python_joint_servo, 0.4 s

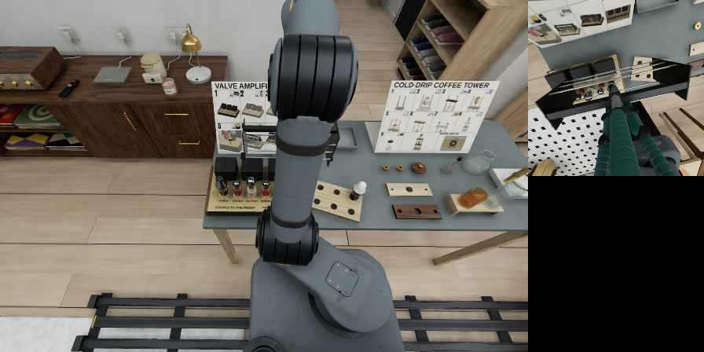R joints -54 59 12 95 -25 87 -59, 479 97 329, 0 0 -100, 48 -88 0, 25. Torso joints 769. Base. Camera 10 169 829, 53 1 -85, 1 -100 0
arm.servo_j([-0.944, 1.035, 0.211, 1.658, -0.442, 1.512, -1.035])
arm.gripper.move(0.025)
torso.move(0.769)
base.move(0.000, 0.000, 0.000)

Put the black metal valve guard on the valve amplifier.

arm.servo_j([-1.068, 1.007, 0.150, 1.730, -0.429, 1.493, -0.893])
arm.gripper.move(0.014)
